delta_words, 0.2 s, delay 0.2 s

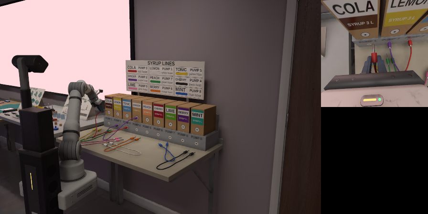R -488 470 2178, 33 85 41, 78 0 -63, 16. Base. Camera 639, 0 20 98, 100 0 0

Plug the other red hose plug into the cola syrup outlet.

R right 1 down 29 away 44 tipleft 1 close 16 B500500500
